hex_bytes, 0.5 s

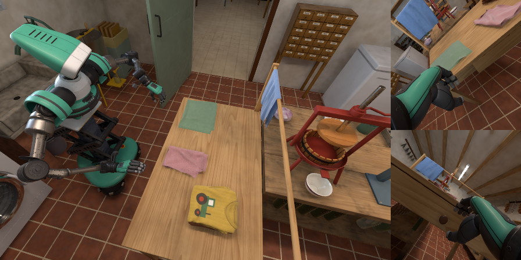R -280 1001 525, 86 50 -7, 50 -87 -4, 55, tips 15 12 125, 21 82 125, 4 82 125, -12 83 122, -28 84 109. L -222 849 970, 7 100 -2, -95 7 31, 31, tips 15 -24 125, 21 -69 126, 4 -70 125, -13 -70 122, -27 -72 109. Base. Camera 1732, 4 76 64, 100 -5 0

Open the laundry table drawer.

7F778F85265F8058016CA800800800800800800800800800800800800800800800800800800800800800ACA800800800800800800800800800800800800800800800800800800
